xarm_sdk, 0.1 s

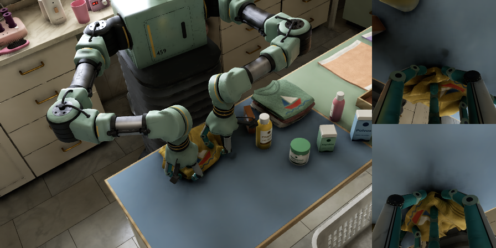R 496 -156 849, -9 8 -99, -92 -40 6, 36, tips 0 -26 146, 22 13 146, -22 13 146. L 457 -22 849, -8 -10 -99, 99 -12 -6, 36, tips 0 26 147, 22 -13 146, -23 -13 147. Base. Camera 1143 -354 1704, -68 23 -70, 43 89 -12
right.set_servo_cartesian([496.4, -156.3, 849.0, 176.7, 6.1, -66.9])
right.set_gripper_position(215)
right.move_thumb(0.0, -26.0, 146.4)
right.move_index(22.5, 12.7, 146.4)
right.move_middle(-22.5, 13.1, 146.2)
left.set_servo_cartesian([456.9, -22.4, 849.2, -176.4, 6.1, 83.5])
left.set_gripper_position(213)
left.move_thumb(0.0, 25.9, 146.5)
left.move_index(22.2, -12.7, 146.4)
left.move_middle(-22.6, -12.7, 146.9)
base.move(0.0, 0.0, 0.0)

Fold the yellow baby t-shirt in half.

right.set_servo_cartesian([496.9, -156.4, 862.6, 176.8, 6.1, -66.9])
right.set_gripper_position(219)
right.move_thumb(0.0, -26.1, 146.4)
right.move_index(22.7, 12.7, 146.4)
right.move_middle(-23.1, 13.6, 146.3)
left.set_servo_cartesian([457.3, -22.4, 863.9, -176.4, 6.1, 83.5])
left.set_gripper_position(215)
left.move_thumb(0.0, 26.7, 146.2)
left.move_index(22.4, -12.7, 146.3)
left.move_middle(-23.3, -13.3, 146.9)
